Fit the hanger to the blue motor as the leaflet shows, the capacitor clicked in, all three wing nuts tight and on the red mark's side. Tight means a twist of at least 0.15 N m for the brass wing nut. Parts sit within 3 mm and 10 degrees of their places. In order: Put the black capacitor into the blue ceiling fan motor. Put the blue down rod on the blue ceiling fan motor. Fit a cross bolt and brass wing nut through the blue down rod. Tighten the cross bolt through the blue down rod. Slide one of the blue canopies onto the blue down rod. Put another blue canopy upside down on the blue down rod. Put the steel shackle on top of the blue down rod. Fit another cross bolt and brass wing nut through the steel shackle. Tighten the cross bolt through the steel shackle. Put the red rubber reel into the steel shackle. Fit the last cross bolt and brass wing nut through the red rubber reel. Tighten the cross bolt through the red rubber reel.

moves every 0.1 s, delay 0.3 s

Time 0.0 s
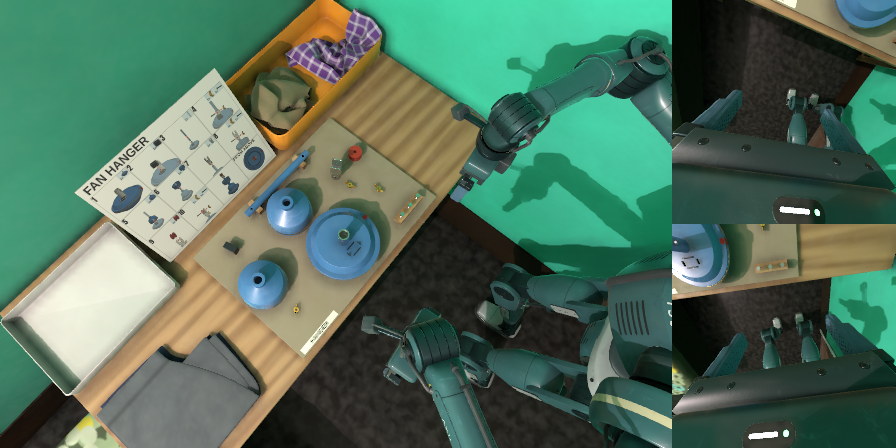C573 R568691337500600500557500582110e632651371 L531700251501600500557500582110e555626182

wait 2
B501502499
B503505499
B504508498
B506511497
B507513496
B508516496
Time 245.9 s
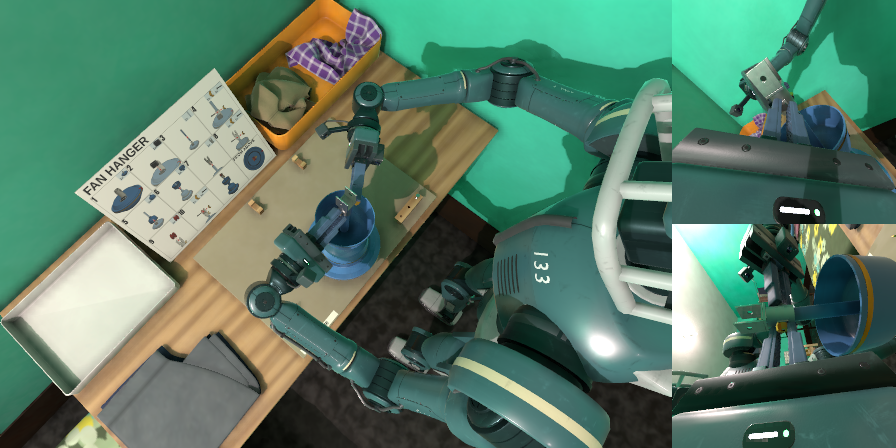C573 R507684319486509401487599511011e589676382 L500684312565500576553573456009e523708232

L500500500509500510500
hold
hold
L501500501500500500514
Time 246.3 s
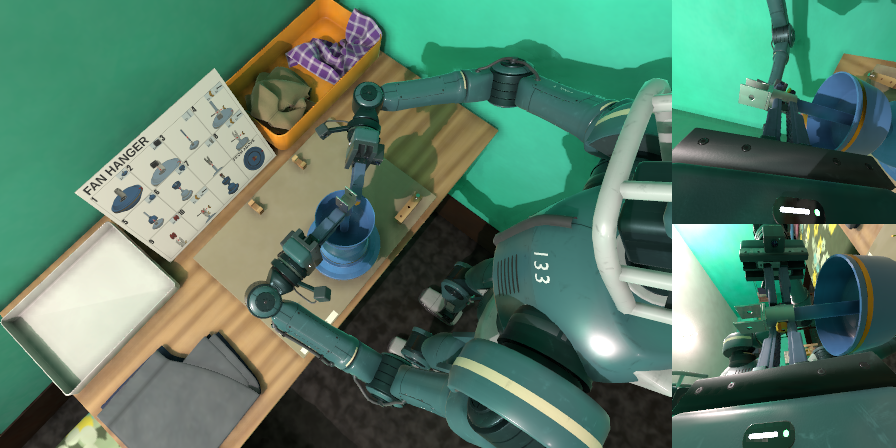C573 R507684319486509401487599511011e589676382 L500684312565500576505600496009e525709235

L501500501500500500509
hold
hold
L500500500498500497500
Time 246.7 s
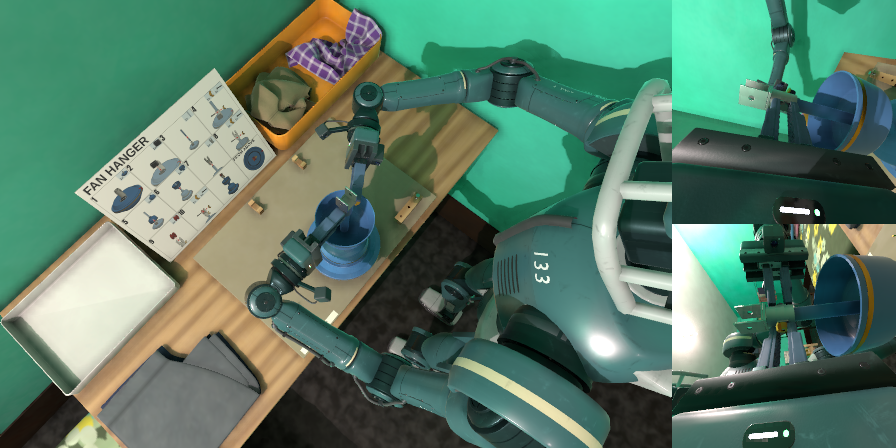C573 R507684319486509401487599511011e588676382 L500684312565500576505600497017e525709235

L500500500486500483500
L500500500472500468500
L500500500465501459500
L500500500464501458500
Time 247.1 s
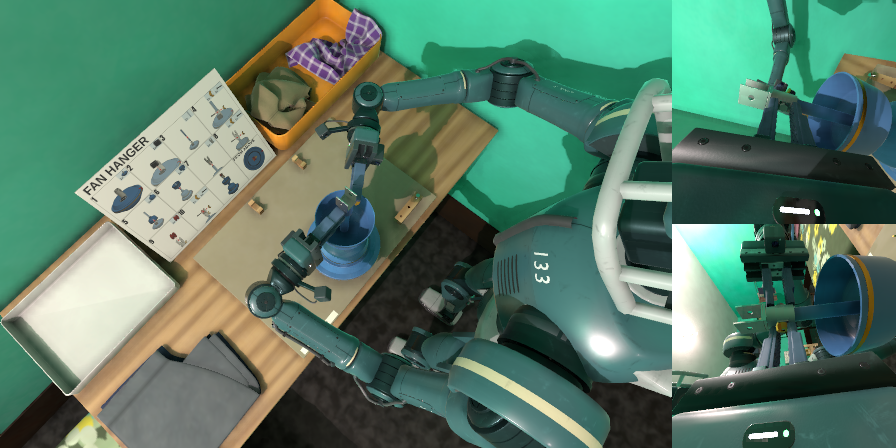C573 R507684319486509401487599511011e588676382 L500684312565499576509599494018e525709235

L500501500463500457500
L500501500463500457500e497499494
L500500500463500457500
L500500500464501458500
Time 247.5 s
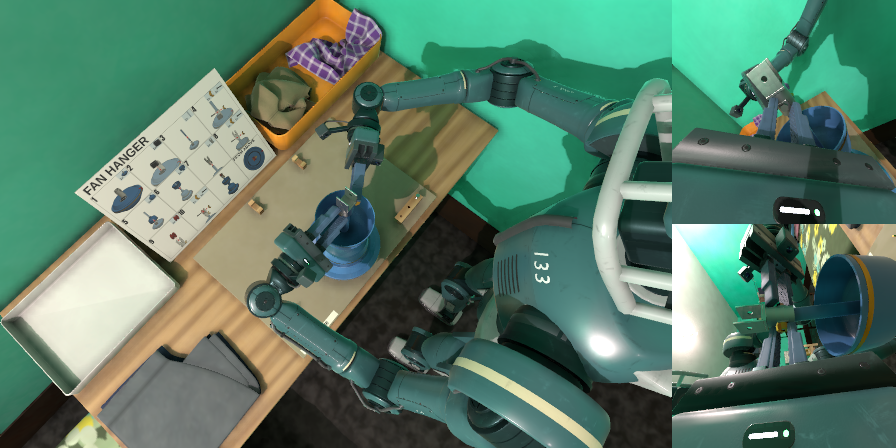C573 R507684319486509401487599511011e588676382 L500684312565499576558565451018e523708232

L500499500464500458500
L499500500464500458500
L500500500464500458500
L500500500464501457500
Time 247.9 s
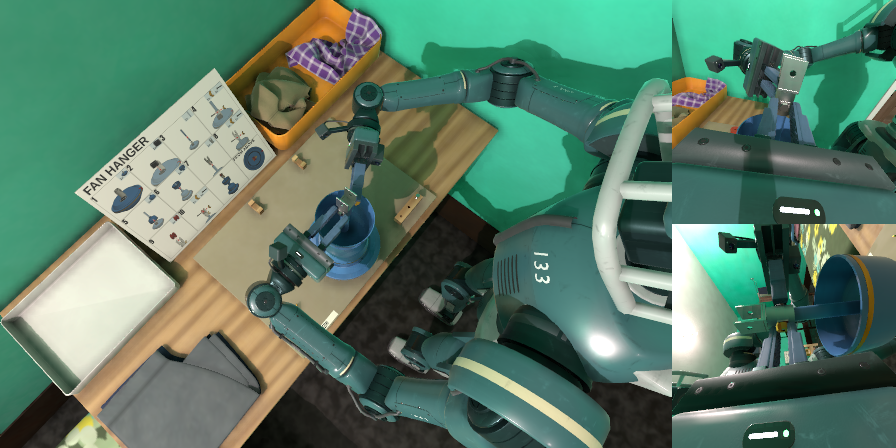C573 R507684319486509401487599511011e588676382 L500684312565499576576500435018e522708229

L500500499464500457500
L500500499464500458500
L500500500463500458500
L500500500464501458500
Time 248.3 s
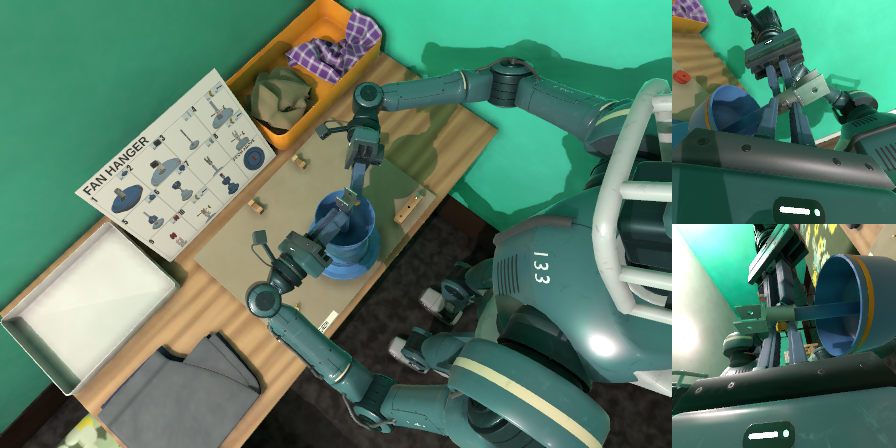C573 R507684319486509401487599511011e588676382 L500684313565499576547421459018e519706225

L500500500464500457500
L499500500464500458500
L500500500464500458500
L500500500464500458500
